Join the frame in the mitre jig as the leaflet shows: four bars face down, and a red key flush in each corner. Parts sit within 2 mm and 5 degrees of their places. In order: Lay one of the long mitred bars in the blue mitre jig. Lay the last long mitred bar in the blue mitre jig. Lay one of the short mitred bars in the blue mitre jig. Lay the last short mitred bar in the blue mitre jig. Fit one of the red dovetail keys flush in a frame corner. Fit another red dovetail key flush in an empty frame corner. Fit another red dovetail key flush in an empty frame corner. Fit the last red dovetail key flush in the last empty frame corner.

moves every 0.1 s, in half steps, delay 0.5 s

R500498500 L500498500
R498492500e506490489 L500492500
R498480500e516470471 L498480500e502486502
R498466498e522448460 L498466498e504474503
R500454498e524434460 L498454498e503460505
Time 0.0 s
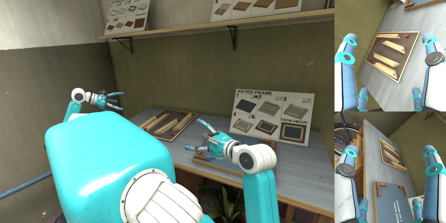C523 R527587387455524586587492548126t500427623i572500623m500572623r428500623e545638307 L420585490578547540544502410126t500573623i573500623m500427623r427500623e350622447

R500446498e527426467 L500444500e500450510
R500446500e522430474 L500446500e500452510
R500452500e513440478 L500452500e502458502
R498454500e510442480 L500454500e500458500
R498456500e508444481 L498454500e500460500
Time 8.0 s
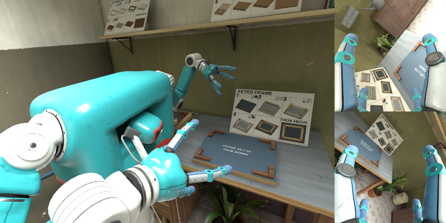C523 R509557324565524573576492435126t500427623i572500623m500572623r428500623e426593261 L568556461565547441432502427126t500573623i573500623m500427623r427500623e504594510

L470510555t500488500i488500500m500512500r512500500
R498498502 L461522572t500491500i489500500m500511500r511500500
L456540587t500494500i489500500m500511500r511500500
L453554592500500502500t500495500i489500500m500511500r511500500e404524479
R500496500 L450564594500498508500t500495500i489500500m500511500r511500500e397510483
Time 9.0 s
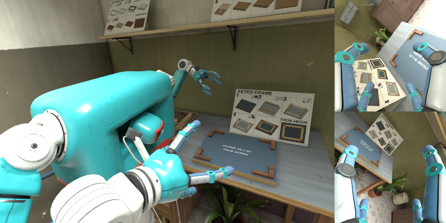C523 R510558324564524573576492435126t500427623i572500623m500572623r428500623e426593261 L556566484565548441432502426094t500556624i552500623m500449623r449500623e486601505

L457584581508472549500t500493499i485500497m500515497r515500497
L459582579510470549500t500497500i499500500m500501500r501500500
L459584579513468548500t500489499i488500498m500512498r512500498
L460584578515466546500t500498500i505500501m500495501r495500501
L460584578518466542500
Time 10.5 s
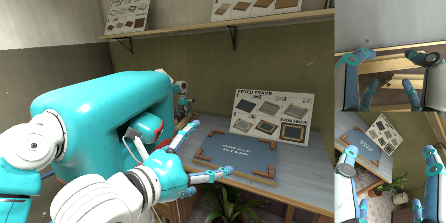C523 R510558324565524573576492435126t500427623i572500623m500572623r428500623e426593261 L520633551507600494516493402067t500540623i540500623m500460623r460500623e460585510

hold
hold
hold
L498496500
L498494500
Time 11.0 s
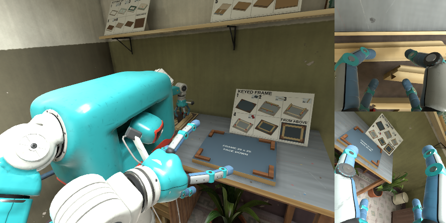C523 R510558324565524573576492435126t500427623i572500623m500572623r428500623e426593261 L517637558500600500524500403068t500541623i540500623m500460623r459500623e462584512

hold
hold
hold
L514522503502496500500
L524544505502494502500
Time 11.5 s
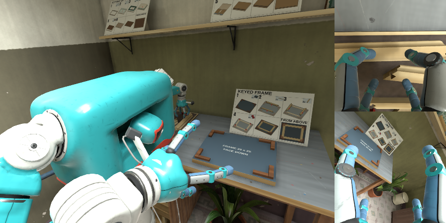C523 R510558324565524573576492435126t500427623i572500623m500572623r428500623e426593261 L516637557500600500524500403068t500541623i540500623m500460623r459500623e461584512

L518544504e527524495
L506532501500498500500
L500522500
L500516500
L500508500
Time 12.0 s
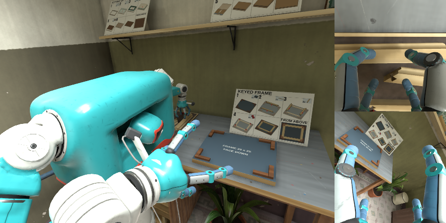C523 R509558324565524573576492435126t500427623i572500623m500572623r428500623e426593261 L518640558500600500526500403068t500541623i540500623m500460623r459500623e462585512

hold
hold
hold
Lt500492500i491500500m500509500r508500500
Lt500488500i488500500m500512500r512500500
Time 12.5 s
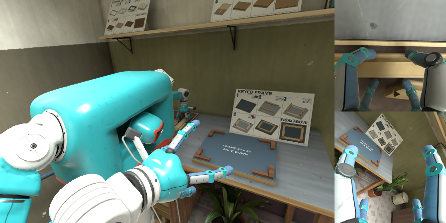C523 R510558324565524573576492435126t500427623i572500623m500572623r428500623e426593261 L520648558499600500527500404068t500541623i540500623m500460623r459500623e467589511

Lt500488500i488500500m500512500r512500500
Lt500488500i487500500m500513500r512500500
L500496500t500495499i497500499m500503499r502500499
Lt500494497i490500496m500510496r510500496
Lt500488495i481500492m500519492r520500492
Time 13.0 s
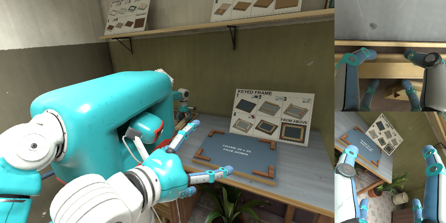C523 R510558324565524573576492435126t500427623i572500623m500572623r428500623e426593261 L520648558500600500527500404061t500537623i537500623m500463623r462500623e467589511

Lt500484493i476500489m500524489r525500489
Li477500490m500523490r523500490
Lr522500491
L500498500i478500491m500522491
hold
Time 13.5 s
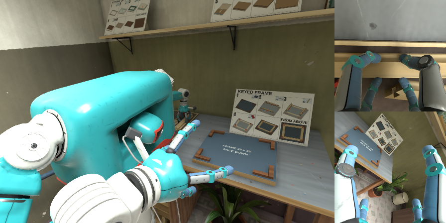C523 R510558324565524573576492435126t500427623i572500623m500572623r428500623e426593261 L520648558500600500527500404046t500529623i530500623m500470623r469500623e466589511

hold
hold
L500486500
L500468500
L502454488500504500500
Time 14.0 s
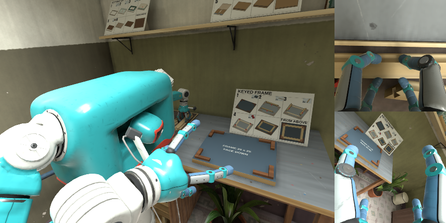C523 R510558324565524573576492435126t500427623i572500623m500572623r428500623e426593261 L520648558500600500527500404044t500528623i529500623m500471623r471500623e467589511

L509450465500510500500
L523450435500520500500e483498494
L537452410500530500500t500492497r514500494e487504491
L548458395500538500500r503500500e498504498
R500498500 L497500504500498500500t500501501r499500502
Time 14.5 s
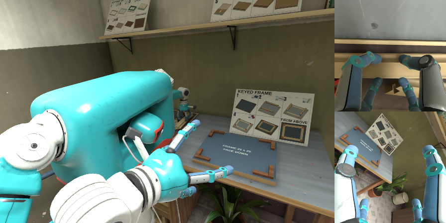C523 R510558324565524573576492435126t500427623i572500623m500572623r428500623e426593261 L520644558500600500527500404044t500528623i529500623m500471623r471500623e466588511

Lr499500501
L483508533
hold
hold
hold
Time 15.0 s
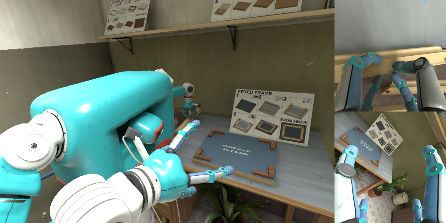C523 R510558323564524573576492435126t500427623i572500623m500572623r428500623e426593261 L526635542499600501509501400029t500515618i528500623m500472623r490500616e462587511

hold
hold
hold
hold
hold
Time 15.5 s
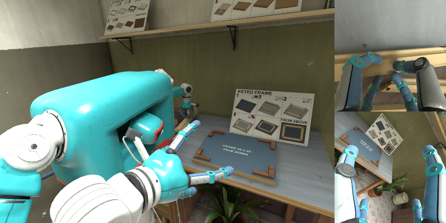C523 R510558324564524573576492435126t500427623i572500623m500572623r428500623e426593261 L524636546499600501514501401030t500515618i528500623m500472623r490500616e462587511

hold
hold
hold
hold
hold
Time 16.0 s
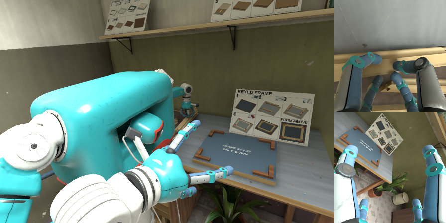C523 R510558324564524573576492435126t500427623i572500623m500572623r428500623e426593261 L524636546500600501514501401030t500515618i528500623m500472623r490500616e462587511

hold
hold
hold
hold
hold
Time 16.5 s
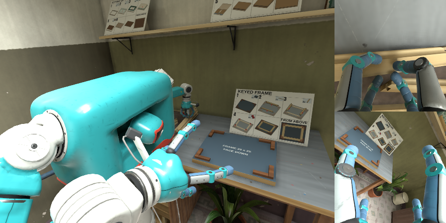C523 R510558324564524573576492435126t500427623i572500623m500572623r428500623e426593261 L524636546500600501514501401030t500515618i528500623m500472623r490500616e462587511

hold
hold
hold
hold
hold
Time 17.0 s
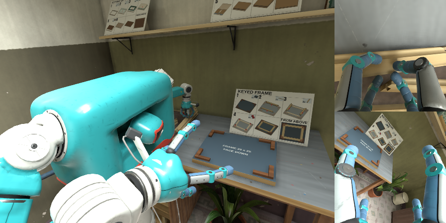C523 R510558324564524573576492435126t500427623i572500623m500572623r428500623e426593261 L524636546500600501514501401030t500515618i528500623m500472623r490500616e462587511

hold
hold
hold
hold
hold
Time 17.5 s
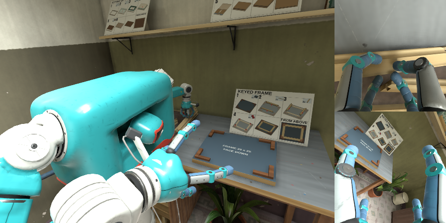C523 R510558324564524573576492435126t500427623i572500623m500572623r428500623e426593261 L524636546500600501514501401030t500515618i528500623m500472623r490500616e462587511

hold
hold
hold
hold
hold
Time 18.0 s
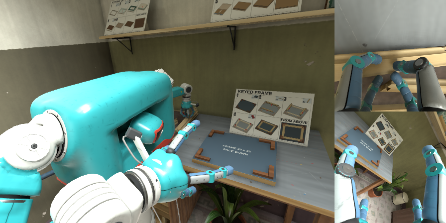C523 R510558324564524573576492435126t500427623i572500623m500572623r428500623e426593261 L524636546500600501514501401030t500515618i528500623m500472623r490500616e462587511

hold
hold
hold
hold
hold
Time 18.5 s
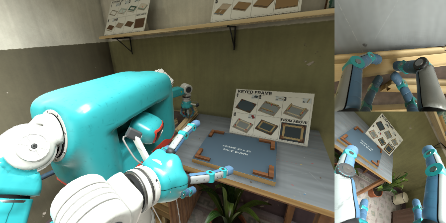C523 R510558324564524573576492435126t500427623i572500623m500572623r428500623e426593261 L524636546500600501514501401030t500515618i528500623m500472623r490500616e462587511

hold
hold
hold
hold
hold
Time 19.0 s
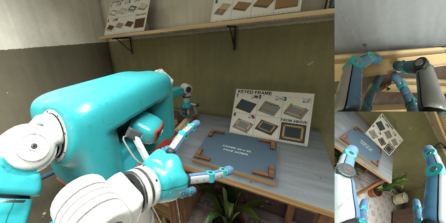C523 R510558324564524573576492435126t500427623i572500623m500572623r428500623e426593261 L524636546500600501514501401030t500515618i528500623m500472623r490500616e462587511

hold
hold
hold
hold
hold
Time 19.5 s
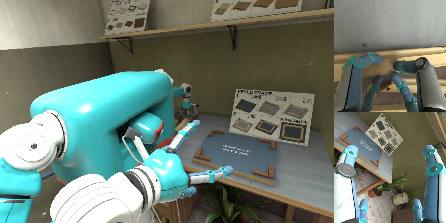C523 R510558324564524573576492435126t500427623i572500623m500572623r428500623e426593261 L524636546500600501514501401030t500515618i528500623m500472623r490500616e462587511

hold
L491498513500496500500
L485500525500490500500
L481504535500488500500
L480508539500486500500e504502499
